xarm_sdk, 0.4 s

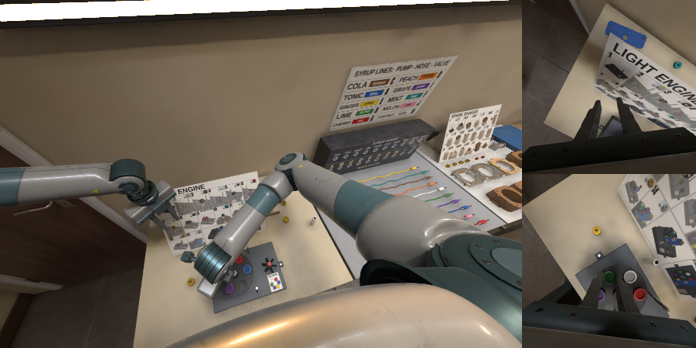R 283 79 106, 8 9 -99, 76 -65 0, 28. L 484 215 219, 0 0 -100, 64 -77 0, 36. Base. Camera 130 -20 810, 62 -18 -76, -28 -96 0
right.set_servo_cartesian([282.9, 79.3, 105.8, -179.9, -6.9, 49.5])
right.set_gripper_position(189)
left.set_servo_cartesian([483.8, 215.1, 218.8, 179.7, -0.1, 39.4])
left.set_gripper_position(241)
base.move(0.0, 0.0, 0.0)

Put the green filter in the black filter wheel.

right.set_servo_cartesian([282.6, 79.8, 110.0, -180.4, -7.0, 49.5])
right.set_gripper_position(288)
left.set_servo_cartesian([500.9, 201.5, 236.1, 179.7, 0.0, 37.1])
base.move(0.2, 0.0, 0.0)
